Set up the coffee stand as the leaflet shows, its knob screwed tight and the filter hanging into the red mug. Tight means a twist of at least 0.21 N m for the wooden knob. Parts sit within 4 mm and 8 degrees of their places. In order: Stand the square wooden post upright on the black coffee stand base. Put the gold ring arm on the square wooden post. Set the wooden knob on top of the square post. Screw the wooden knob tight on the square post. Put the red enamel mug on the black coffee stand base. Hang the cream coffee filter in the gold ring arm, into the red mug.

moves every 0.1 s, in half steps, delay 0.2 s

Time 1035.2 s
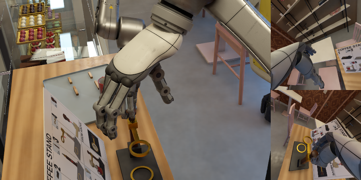C536 R483680471500600500473500404026t515529634i526570635m507572634r489544566e485583568 L491603374500600500583500556104t509510633i525388635m507387635r489387631e575600347

Rm500504500
Ri500504500m500502500r500500501
Ri500503500m500501501r500500503
Rr500500504
hold
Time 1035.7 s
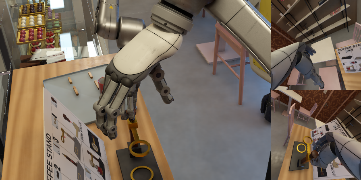C536 R483680471500600500473500404034t514525634i526575635m507576634r489544567e485583568 L491603374500600500583500556104t509510633i525388635m507387635r489387631e575600347

hold
Rr500500501
Rt500503500i500497500m500497500
Rt501504500i500496500m500495500
Ri500496500
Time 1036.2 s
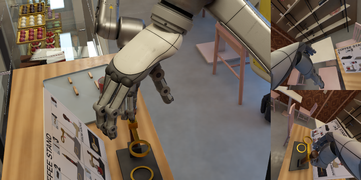C536 R483680471500600500473500404035t514525634i526576635m507576635r489544571e485583568 L491603374500600500583500556104t509510633i525388635m507387635r489387631e575600347

Rt500503500i500496500m500495500
Rt500503500i500496500
Rt500500501
Rt500505499m500497499r500500499
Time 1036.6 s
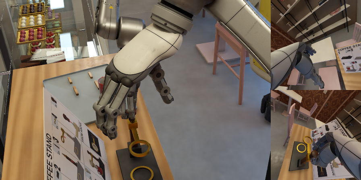C536 R483680471500600500473500404026t515529634i526570635m507571636r489544571e485583568 L491603375500600500583500556104t509510633i525388635m507387635r489387631e575600347

Rt501512497i499496499m499495498r500500497
Rt501516495i499495498m499493497
Rt501513496r500500497
Rt501514496i499493498m500492497r500500497
Rt500507499i500496500m500496499r500500499
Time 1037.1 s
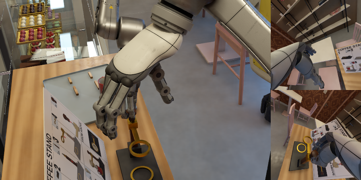C536 R483680471500600500473500404022t515531633i526569635m506569635r489544567e485583568 L491603375500600500583500556104t509510633i525388635m507387635r489387631e575600347

Rt500500501i500500501m500500501r500500502
Rt500499500i500501500m500501500r500500502
Rm500501500
Rt500500499i500502499m500502499
Rt500499500i500502500
Rt499496500i500504500m500505500
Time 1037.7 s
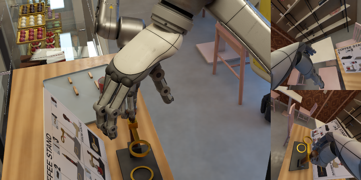C536 R483680471500600500473500404027t515529634i526571635m506571635r489544568e485583568 L491603374500600500583500556104t509510633i525388635m507387635r489387631e575600347

Rm500504500
Ri500504500m500504500r500500501
Rt500499500r500500502
hold
Rr500500502
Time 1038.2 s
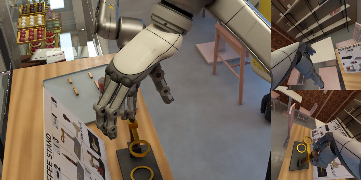C536 R483680471500600500473500404035t514525634i526575635m506576635r489544569e485583568 L491603374500600500583500556104t509510633i525388635m507387635r489387631e575600347

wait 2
Rt500503500i500497500m500497500
Rt501504500i500496500m500496500
Rt501504500i500496500m500496500
Rt501503500i500496500m500496500
Rt500503500i500496500m500496500
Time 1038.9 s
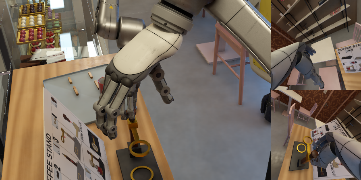C536 R483680471500600500473500404030t515528634i526573635m506574635r489544571e485583568 L491603374500600500583500556104t509510633i525388635m507387635r489387631e575600347

Rt500499500i500501500m500501500
Rt500506498i499499499m500499499r500500499
Rt501515496i499494498m500494498r500500497
Rt502523493i498489497m500490496
Rt502521494r500500497
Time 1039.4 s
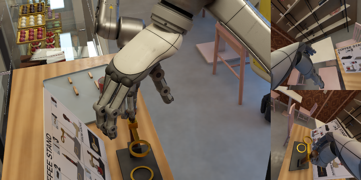C536 R483680471500600500473500404025t515530633i525571635m506571635r489544571e485583568 L491603375500600500583500556104t509510633i525388635m507387635r489387631e575600347

Rt502522493i499490497m500490496r500500497
Rt502521493r500500497
Rt502521493r500500497
Rt501521493i498490497r500501497
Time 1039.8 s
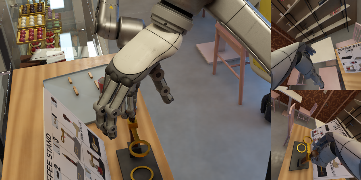C536 R483680471500600500473500404022t516532633i526569635m507570634r489544566e485583568 L491603375500600500583500556104t509510633i525388635m507387635r489387631e575600347

Rt501521493r500501497
Rt501511497i499495498m500495498r500500499
Rt500501500i501500500m500499500r500499502
Rt500499500m500501500
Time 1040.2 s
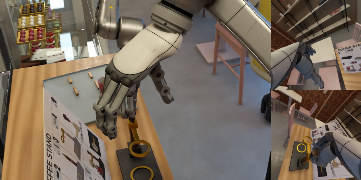C536 R483680471500600500473500404023t515531634i526570634m507570634r489544563e485583568 L491603375500600500583500556104t509510633i525388635m507387635r489387631e575600347

Ri500501500
Rt500500499i500501500m500501500
Ri500502500m500501500
Rt500497500i500504500m500504500
Ri500503500
hold
Ri500501500r500500502
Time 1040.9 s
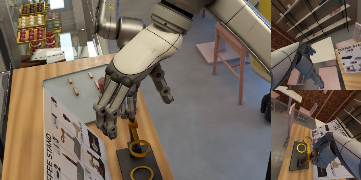C536 R483680471500600500473500404031t515527633i526574635m507574634r489544565e485583568 L491603374500600500583500556104t509510633i525388635m507387635r489387631e575600347

Rt500499500i500502500m500501500r500500504
Rm500501501r500500505
Rt500499501i499502501
Rt500499501r500500502
Rt500502501i500498501m500497500r500500501
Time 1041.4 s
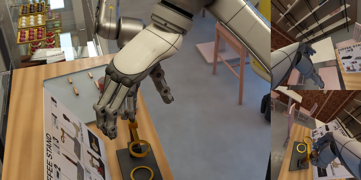C536 R483680471500600500473500404034t515526634i526576635m507576635r489544569e485583568 L491603374500600500583500556104t509510633i525388635m507387635r489387631e575600347

Rt501505500i500495500m500495500r500500501
Rt501506500i500494500m500495500
Rt500503500i500497500m500498500
Rt501507498i500497499m500498499r500500499
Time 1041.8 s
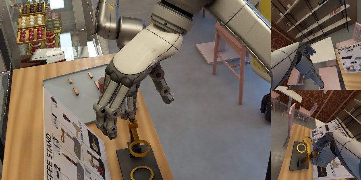C536 R483680471500600500473500404027t515529634i526572636m507572635r489544571e485583568 L491603375500600500583500556104t509510633i525388635m507387635r489387631e575600347

Rt501515496i499494498m500494498r500500497
Rt502523493i499490497m499490496
Rt502522493r500500497
Rt502522493i499489497m499489496r500500497
Rt502521493i498490497m500490496r500500497
Rt501519494m500491497r500500497
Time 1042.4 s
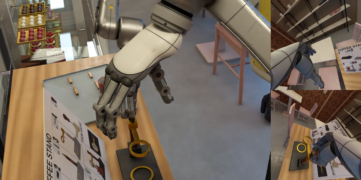C536 R483680471500600500473500404022t516532634i526570635m506570635r489544568e485583568 L491603375500600500583500556104t509510633i525388635m507387635r489387631e575600347

Rt501518494i498491497m500492497r500501497
Rt501517495i499492498m500493497r500501497
Rt500509498i499496499m500496499r500500499
Rt500501500i500500501m500499500r500499502
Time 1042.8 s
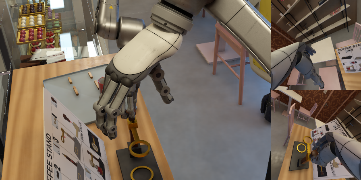C536 R483680471500600500473500404022t516532634i525569635m506570635r489544564e485583568 L491603375500600500583500556104t509510633i525388635m507387635r489387631e575600347

Rt500499500i500501500m500501500
hold
Rt500500499i500501499m500501499
Ri500502500m500501500
Rt499496500i500505500m500505500
Rt499495500r500500503
Ri500504500r500500505
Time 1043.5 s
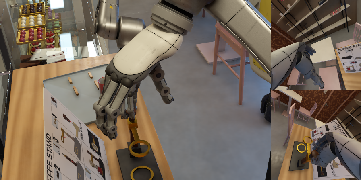C536 R483680471500600500473500404027t515529634i526572635m506572635r489544565e485583568 L491603374500600500583500556104t509510633i525388635m507387635r489387631e575600347

Rt500498500m501502500
Rr500500503
hold
Rr500500501
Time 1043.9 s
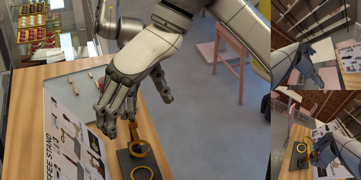C536 R483680471500600500473500404036t514524634i526576635m507577635r489543570e485583568 L491603374500600500583500556104t509510633i525388635m507387635r489387631e575600347

hold
Rt501503500i500497500m500497500
Rt501505500i500496500m500496500
Ri500496500m500496500
Rt501504500i500496500m500496500
Rt500503500i500496500m500496500
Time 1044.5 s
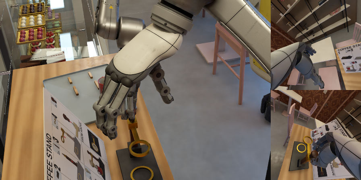C536 R483680471500600500473500404029t515528634i526573635m507573635r489543571e485583568 L491603374500600500583500556104t509510633i525388635m507387635r489387631e575600347

Rt500499500i500501500m500501500
Rt500508498i499498499m500497499r500500499
Rt501515495i499494498m499494497r500500497
Rt501512497i499495499m499495498
Rt501512497m500495498r500500497
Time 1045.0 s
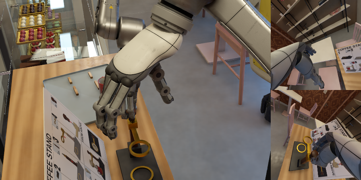C536 R483680471500600500473500404024t515531633i525570635m507571635r489544570e485583568 L491603375500600500583500556104t509510633i525388635m507387635r489387631e575600347

Rt501513496i499494498m500494498r500500497
Rt501514496r500500497
Rt501515496i499493498m500493498r500500497
Rt500508498i500496499m500497499r500500499
Rt500499500i500500501m500501500r500500502
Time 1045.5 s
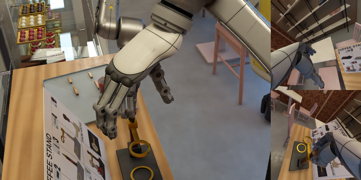C536 R483680471500600500473500404022t516532633i525570634m507570634r489544565e485583568 L491603375500600500583500556104t509510633i525388635m507387635r489387631e575600347

Ri500501500
Ri500501500m500501500
Rt500500499i500502500m500501500
Rt500499500m500502500
Rt500498500i500503500m500503500
Rt500498500
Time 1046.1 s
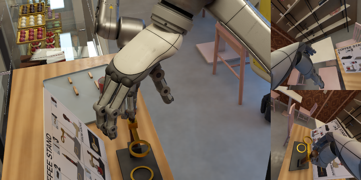C536 R483680471500600500473500404027t515529633i525572635m507572634r489544567e485583568 L491603374500600500583500556104t509510633i525388635m507387635r489387631e575600347

hold
Rt500498500i500502500m500501500r500500502
Rt500498501m500501501r500500503
Ri500502501m500502501r500500503
Rr500500502
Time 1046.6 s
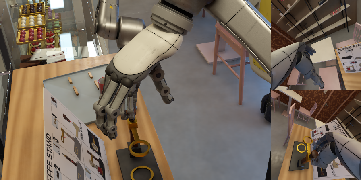C536 R483680471500600500473500404032t515527633i525575635m507575635r489543568e485583568 L491603374500600500583500556104t509510633i525388635m507387635r489387631e575600347

Ri500501500r500500502
Rt501503500i500497500m500496500
Rt501505500i500494500m500495500
Ri500495500m500495500
Rt501504500i500495500m500495500
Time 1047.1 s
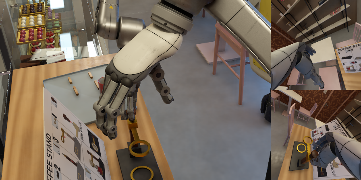C536 R483680471500600500473500404032t515527634i525575636m507575636r489543571e485583568 L491603374500600500583500556104t509510633i525388635m507387635r489387631e575600347

Rt500501500i500499500m500499500
Rt501510498i499495499m500496498r500500498
Rt501518495i499492497m500492496r500500497
Rt501519494i499491497r500500497
Rt501518495i499491498m500491497r500500497
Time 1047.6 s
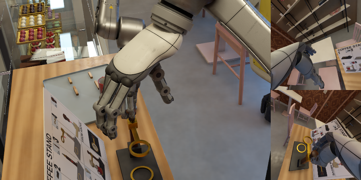C536 R483680471500600500473500404023t515531634i525569635m507570635r489544570e485583568 L491603375500600500583500556104t509510633i525388635m507387635r489387631e575600347

Rt501513496i499493498m500493498r500500497
Rt501513497r500500497
Rt501512497r500500497
Rt501512497i499494499m499494498r500501497
Rt500506498i500497499m500497499r500500499
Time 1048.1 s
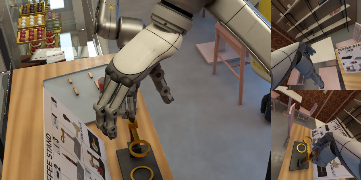C536 R483680471500600500473500404022t515531634i526569635m507570635r489544566e485583568 L491603374500600500583500556104t509510633i525388635m507387635r489387631e575600347

Rt500501500i500501500m501500500r500500502
Rt500499500m500501500
Rm500501500
Ri500501500m500501500
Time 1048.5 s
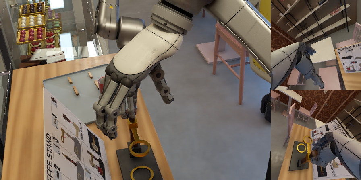C536 R483680471500600500473500404024t515530634i526570635m507570635r489544565e485583568 L491603374500600500583500556104t509510633i525388635m507387635r489387631e575600347

Rt500499500m500501500
Rt499496500i500505500m500506500
Rt499495500i500506500r500500503
Rm500504500r500500504
Rt500499500
Rr500500502
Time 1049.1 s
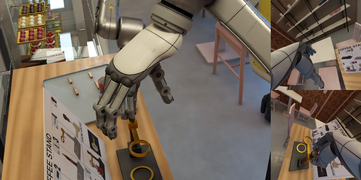C536 R483680471500600500473500404035t514525634i526575635m507577635r489544568e485583568 L491603374500600500583500556104t509510633i525388635m507387635r489387631e575600347

Rr500500502
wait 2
Rt501504500i500497500m500496500
Rt501505500i500495500m500495500
Rt501505500m500495500
